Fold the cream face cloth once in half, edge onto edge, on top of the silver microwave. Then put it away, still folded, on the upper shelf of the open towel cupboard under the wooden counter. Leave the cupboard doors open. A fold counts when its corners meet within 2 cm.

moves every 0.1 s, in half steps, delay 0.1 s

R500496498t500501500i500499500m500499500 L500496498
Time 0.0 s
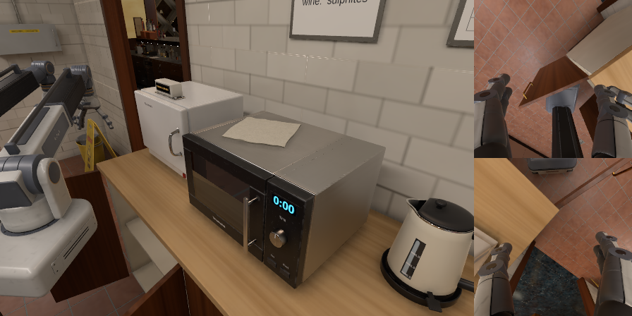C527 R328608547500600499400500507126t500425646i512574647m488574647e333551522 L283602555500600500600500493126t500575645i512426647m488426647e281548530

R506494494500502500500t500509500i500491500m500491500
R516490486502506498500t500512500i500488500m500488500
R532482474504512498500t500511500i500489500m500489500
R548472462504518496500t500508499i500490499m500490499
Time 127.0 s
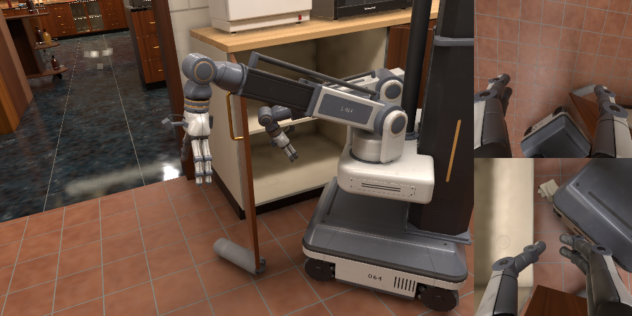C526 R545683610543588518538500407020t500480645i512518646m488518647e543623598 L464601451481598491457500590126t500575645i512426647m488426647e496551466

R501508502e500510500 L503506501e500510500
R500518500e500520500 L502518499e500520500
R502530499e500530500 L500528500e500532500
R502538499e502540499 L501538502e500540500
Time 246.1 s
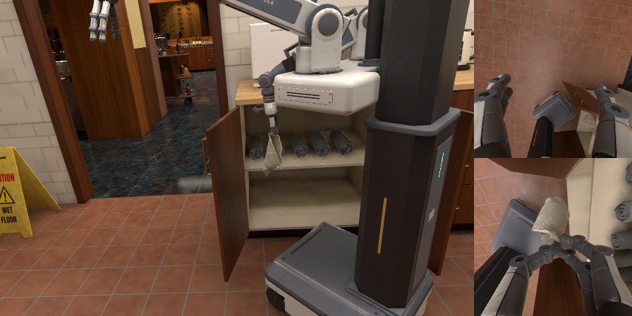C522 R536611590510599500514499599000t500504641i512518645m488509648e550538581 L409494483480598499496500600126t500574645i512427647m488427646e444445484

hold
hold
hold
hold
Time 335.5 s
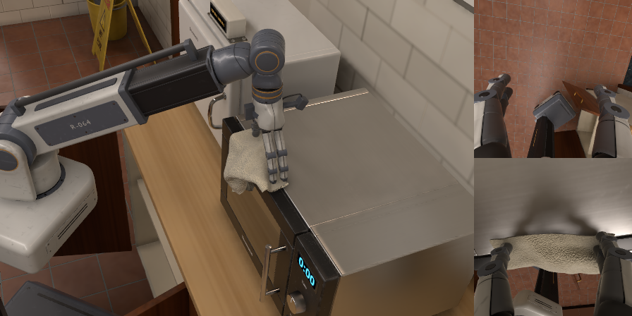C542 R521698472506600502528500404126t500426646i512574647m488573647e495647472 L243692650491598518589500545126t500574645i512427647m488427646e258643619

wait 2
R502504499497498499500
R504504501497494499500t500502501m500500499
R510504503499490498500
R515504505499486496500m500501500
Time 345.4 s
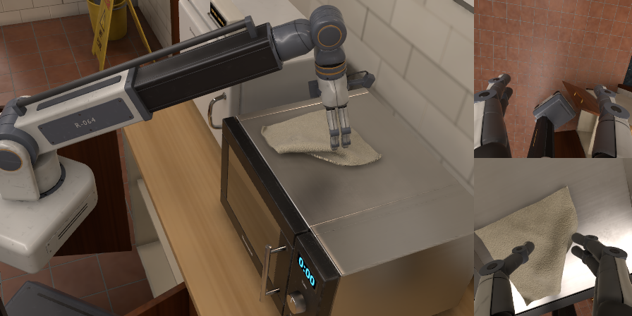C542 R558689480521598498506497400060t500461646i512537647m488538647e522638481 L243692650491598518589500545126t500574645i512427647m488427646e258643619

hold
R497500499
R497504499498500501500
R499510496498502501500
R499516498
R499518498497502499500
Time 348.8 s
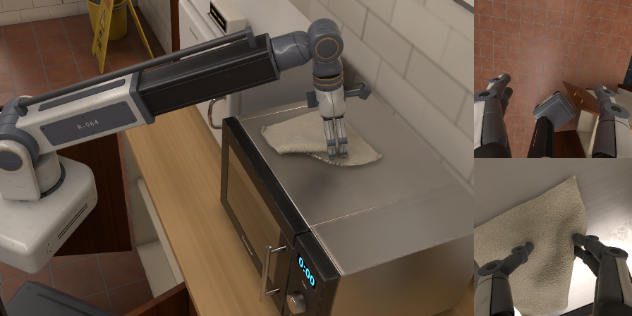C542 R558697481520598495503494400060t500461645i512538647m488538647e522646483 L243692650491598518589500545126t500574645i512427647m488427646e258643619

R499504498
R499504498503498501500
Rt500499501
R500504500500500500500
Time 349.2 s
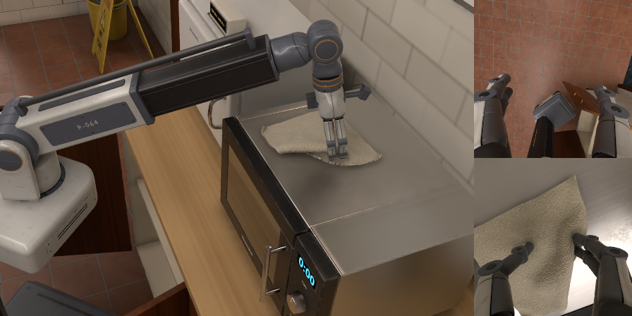C542 R558698481520598497504496400060t500461645i512538647m488538647e522646482 L243693650491598518589500545126t500574645i512427647m488427646e258643619

R500504500
hold
Rt500495500i500504500m500504500
R499504498t500485500i500513500m500514500
R501504496t500474499i500520500m500525499
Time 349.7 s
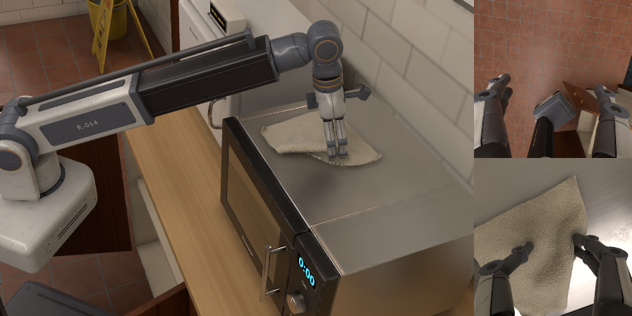C542 R558698481521598497504496400062t500460646i512539647m488539646e521646482 L243693650491598518589500545126t500574645i512427647m488427646e258643619

R501504496t500473498m500526499
R500504494500502500500t500478497m500521498
R500504489t500487497m500512498
R500502487500502500500t500494498m500506498
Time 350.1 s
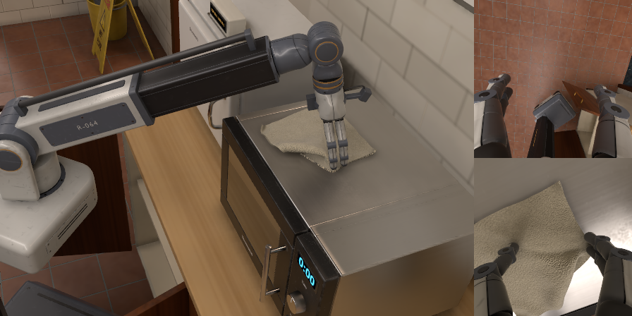C542 R558698480521598498503497400112t500432644i512557647m488566646e521646481 L243693650491598518589500545126t500574645i512427647m488427646e258643619

R500500487500502500500t500499499m500501499
R500500487t500503500m500493501
R500500487500502500500t500505501m500490502
R499498490500502500500t500507502m500491502
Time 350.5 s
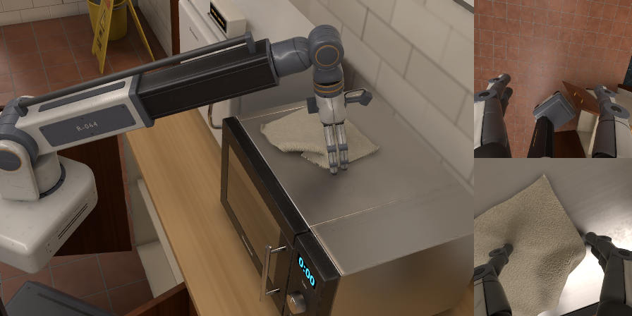C542 R558698477521598498502497400115t500429643i512558647m488566645e521646478 L243692650491598518589500545126t500574645i512427647m488427646e258643619

R499498492500502500500t500508502m500494501
Rt500507503i500497500m500495501
R499500496t500521504i500485501m500485502
Rt500535502i500474500m500474501
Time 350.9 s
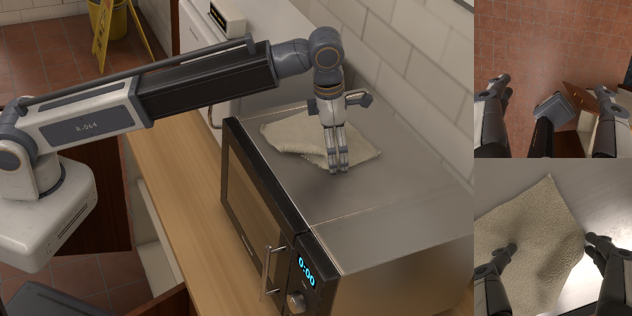C542 R558698476521598498501498400105t500435645i512556647m488558647e521646477 L243692650491598518589500545126t500574645i512427647m488427646e258643619

Rt500536499i500474499m500474499
Rt500524498i500483498m500483498
Rt500510497i500491498m500492498
Rt500499499i500498499m500498499
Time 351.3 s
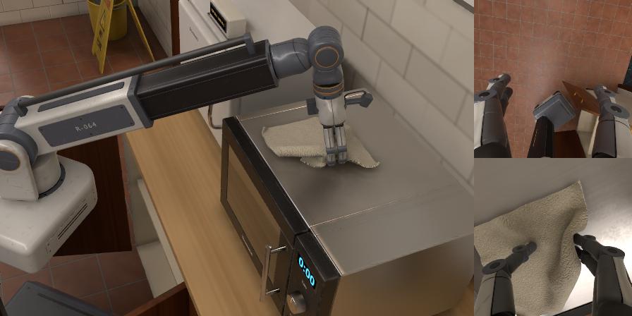C542 R557698476521598499501498400045t500470645i512530646m488532646e521646477 L243693650491598518589500545126t500574645i512427647m488427646e258643619

Rt500505499i500491499m500490499
Rt500504500i500492500m500492500
Rt500503500i500495500m500494500
R500498500t500496501i500504501m500503501
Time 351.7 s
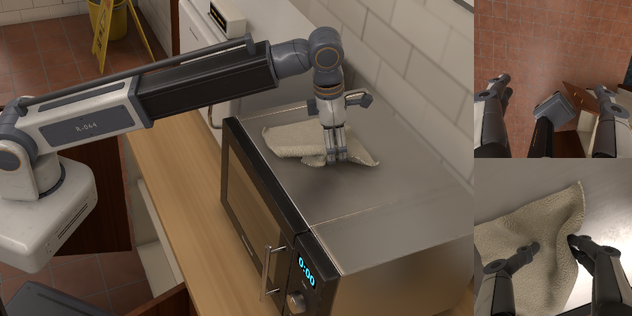C542 R557698476521598498501498400034t500473644i512523645m488525646e521646477 L243692650491598518589500545126t500574645i512427647m488427646e258643619

R499496498t500491501i500512501m500509501
R501492496t500490501i500513501m500511501
R499488492t500491501
R500486487m500504500
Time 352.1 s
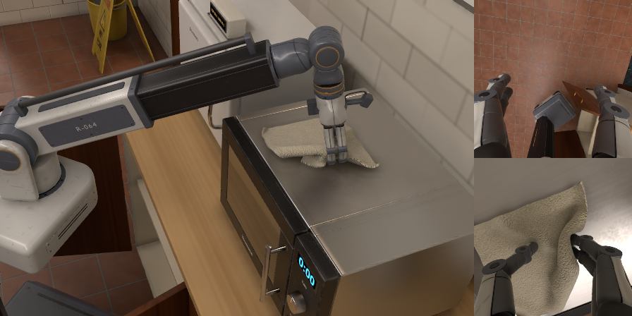C542 R558697475521598498501498400051t500465645i512533646m488533647e521645477 L243692650491598518589500545126t500574645i512427647m488427646e258643619

R498480484t500499500
R500472483
R496462482
R490454484501500502500
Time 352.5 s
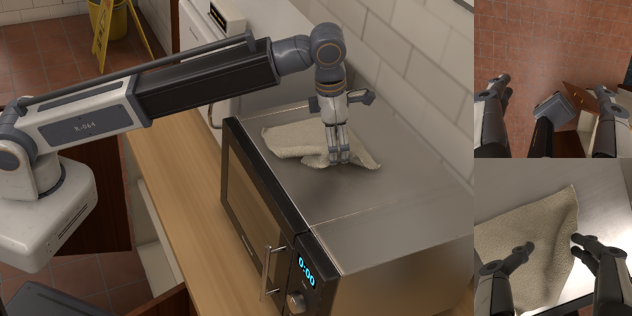C542 R558693472521598498501498400056t500462645i512536646m488536647e521640474 L243692650491598518589500545126t500574645i512427647m488427646e258643619

R479452484500502506500
R468452482501502510500
R459454479502500512500
R455462480502500512500
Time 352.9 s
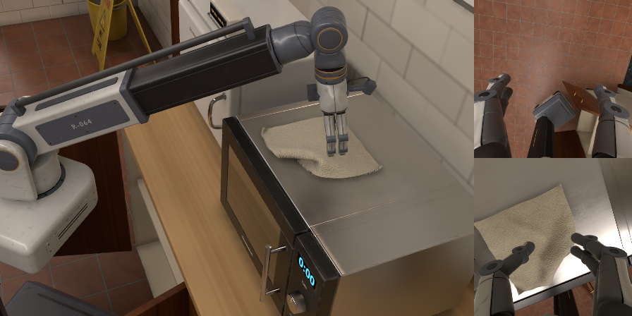C542 R553683469516599498500498400056t500463645i512536646m488536647e519632470 L243692650491598518589500545126t500574645i512427647m488427646e258643619

R462472484501502510500
R473480488501502508500
R485488493500500506500
hold
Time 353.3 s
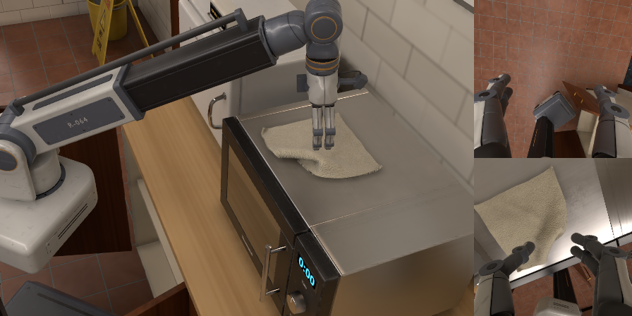C542 R545678466510600499500499400056t500463645i512536646m488536647e517627468 L243692650491598518589500545126t500574645i512427647m488427646e258643619

R497498499
hold
hold
R500502500
R499510503499498496500
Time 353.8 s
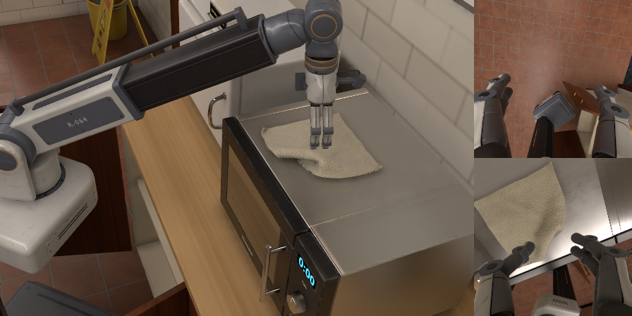C542 R545678466509600499500499400056t500463645i512536646m488536647e517628468 L243692650491598518589500545126t500574645i512427647m488427646e258643619

R496522506497498492500
R493534509499496490500
R491544510498496488500
R491548510498494488500
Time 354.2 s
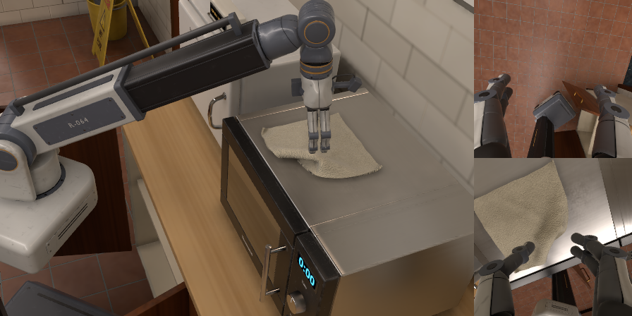C542 R544683467514599498502498400056t500463645i512536646m488536647e512634470 L243692650491598518589500545126t500574645i512427647m488427646e258643619

R493548509499494490500
R496542508500496494500
R500534506499498496500
R502526506
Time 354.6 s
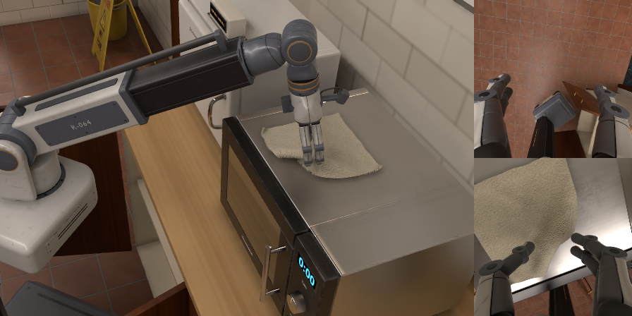C542 R543693469520598498505497400056t500463645i512536646m488536647e508643472 L243692650491598518589500545126t500574645i512427647m488427646e258643619

R505516507
R507508508
R510504509
R510502511
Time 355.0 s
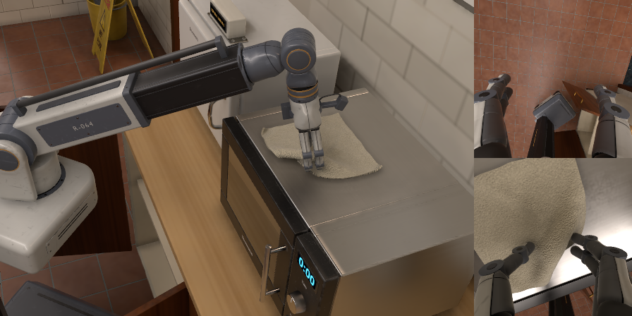C542 R545697471520598497505496400056t500463645i512536646m488536647e509646474 L243692650491598518589500545126t500574645i512427647m488427646e258643619

R511500513
R508498512
R505498509
R504498505
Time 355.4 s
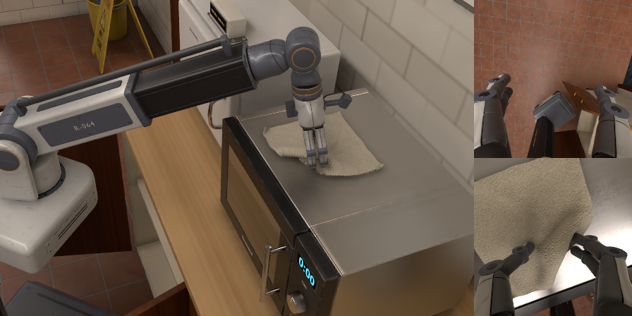C542 R547697473520598497505496400056t500463645i512536646m488536647e511646476 L243692650491598518589500545126t500574645i512427647m488427646e258643619

hold
hold
hold
R500500500
R500504500
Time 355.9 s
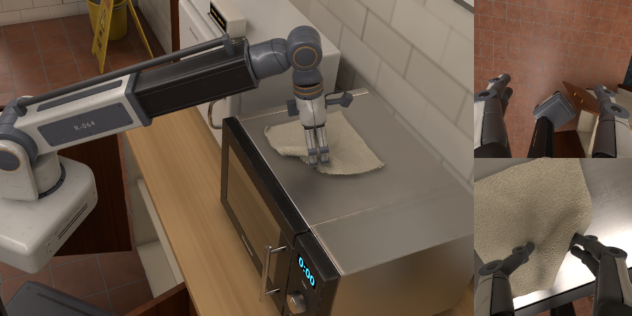C542 R547697474520598497505496400056t500463645i512536646m488536647e511646476 L243692650491598518589500545126t500574645i512427647m488427646e258643619

R500508500
R499510498
R499498498
hold
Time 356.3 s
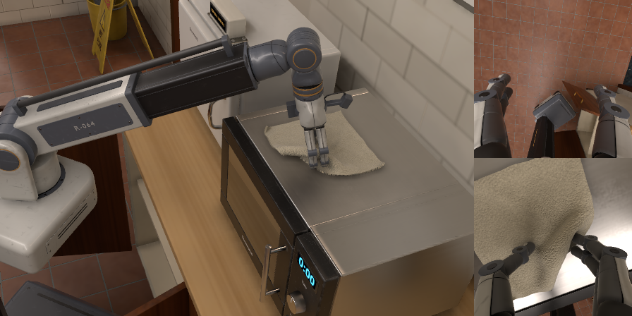C542 R547698474521598498505497400056t500463645i512536646m488536647e511646476 L243693650491598518589500545126t500574645i512427647m488427646e258643619

Rt500500501
Rt500500501
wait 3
R499502498
hold
hold
R500502500500500506500
